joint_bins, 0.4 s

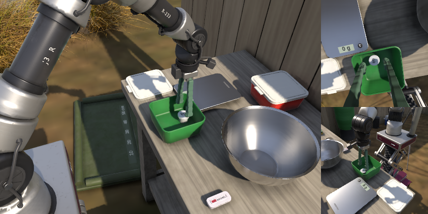R joints -28 40 -12 96 10 44 12, 559 186 74, 1 0 -100, -1 -100 0, 54. Torso joints 230. Camera 217 -412 710, 29 67 -68, 92 -39 0

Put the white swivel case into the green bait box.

146 104 126 141 123 139 110 144 128
